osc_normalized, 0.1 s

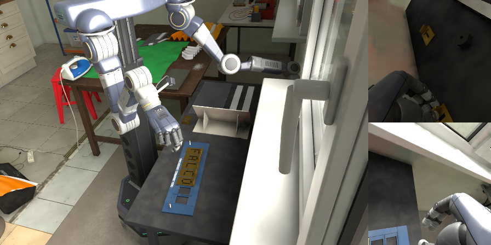R 439 -243 967, 4 -1 -100, 99 -14 4, 20, tips 15 29 124, 23 65 125, 7 65 125, -10 40 66, -22 39 60. L 577 443 743, 26 16 -95, -52 85 0, 0, tips 15 -40 125, 24 -55 126, 6 -54 126, -10 -40 62, -21 -40 56. Base. Camera 1010 -740 1579, -58 57 -57, 73 67 -7

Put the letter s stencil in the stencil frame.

[0.000, 0.000, 0.000, 0.000, 0.000, 0.000, 0.57, 0.000, 0.000, 0.000, 0.000, 0.000, 0.000, 0.000, 0.000, 0.000, 0.000, 0.000, 0.000, 0.000, 0.000, 0.000, -0.066, -0.017, 0.060, -0.003, 0.003, 0.014, 1.00, 0.000, 0.000, 0.000, 0.000, 0.000, 0.000, 0.000, 0.000, 0.000, 0.000, 0.000, -0.009, -0.003, 0.006, -0.005, 0.000, 0.000, 0.000]
